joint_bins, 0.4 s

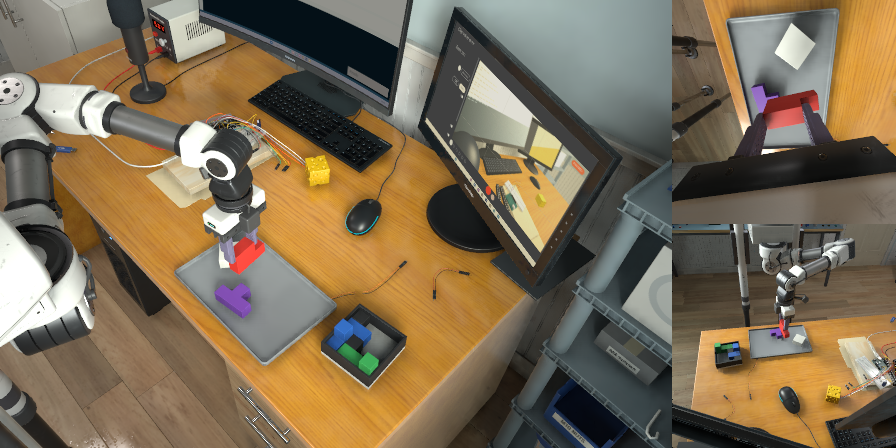R joints -69 108 80 134 70 85 17, 569 -10 877, -1 1 -100, 99 11 -1, 49. Torso joints 527. Base. Camera 183 -597 1661, 51 46 -73, 68 -73 2

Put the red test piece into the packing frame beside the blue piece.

168 128 134 114 132 128 46 85 128 128 128 128
